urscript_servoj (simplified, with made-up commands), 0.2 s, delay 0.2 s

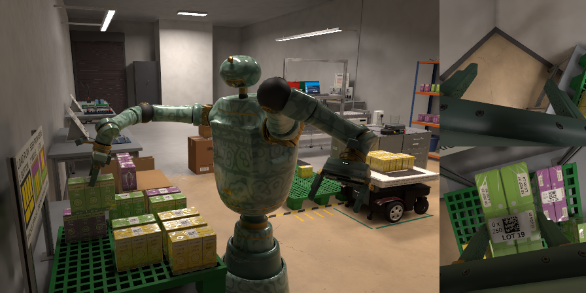R joints 103 36 -101 81 -128 86 35, 633 -239 432, 34 -8 -94, -21 -98 0, 75. L joints 129 26 88 135 55 131 -18, 221 558 515, 74 16 -66, 21 -98 0, 110. Torso joints 323. Base. Camera 920 1043 838, -56 -80 -22, -82 57 0
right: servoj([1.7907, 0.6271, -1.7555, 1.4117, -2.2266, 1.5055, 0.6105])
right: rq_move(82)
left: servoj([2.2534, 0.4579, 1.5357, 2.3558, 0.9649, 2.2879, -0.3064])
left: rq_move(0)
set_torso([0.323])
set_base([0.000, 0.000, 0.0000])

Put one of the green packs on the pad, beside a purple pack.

right: servoj([1.9166, 0.9569, -1.7906, 1.7547, -2.2306, 1.5678, 0.5824])
right: rq_move(110)
left: servoj([2.2550, 0.4632, 1.5356, 2.3542, 0.9645, 2.2872, -0.3094])
set_base([0.000, 0.000, 0.0004])
